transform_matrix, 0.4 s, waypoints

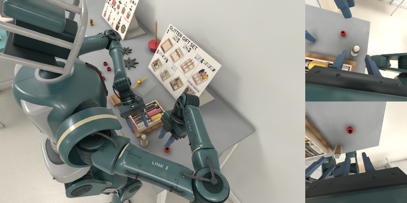R 297 -214 133, -43 -1 -90, 0 -100 0, 35. L 247 -87 98, 0 -65 -76, -100 0 0, 56. Base. Camera 55 -528 868, 32 54 -78, 86 -51 0
right matrix: 0.903 0.004 -0.429 0.297 0.002 -1.000 -0.005 -0.214 -0.429 0.004 -0.903 0.133; gripper: 0.035
left matrix: 0.003 -1.000 0.001 0.247 -0.756 -0.003 -0.655 -0.087 0.655 0.001 -0.756 0.098; gripper: 0.056
base: 0.000 0.000 0.000

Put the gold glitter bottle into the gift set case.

right matrix: 0.903 0.004 -0.429 0.297 0.002 -1.000 -0.005 -0.214 -0.429 0.004 -0.903 0.134
left matrix: 0.006 -1.000 0.001 0.246 -0.756 -0.005 -0.654 -0.114 0.654 0.003 -0.756 0.037
